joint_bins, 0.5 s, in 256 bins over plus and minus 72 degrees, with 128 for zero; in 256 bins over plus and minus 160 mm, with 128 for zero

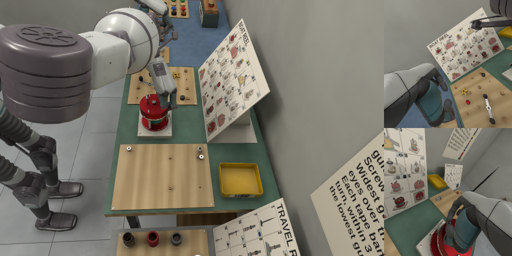R joints 90 16 -108 92 62 -103 151, 643 -8 107, 1 0 -100, 34 -94 0, 0, tips 21 43 133, 29 72 136, 9 54 83. L joints 60 68 -65 121 42 -65 58, 607 304 188, 0 0 -100, -100 0 0, 13, tips 24 -35 134, 26 -81 135, 9 -54 93. Torso joints 559. Base. Camera 643 -603 728, 11 62 -78, 99 -7 8

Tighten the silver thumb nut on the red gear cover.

125 125 134 118 139 120 146 0 124 116 133 127 138 134 128 128 129 128 128 128 128 128 128 128 29 128 128 128 128 128 128 128 128 128 128 128 128 128
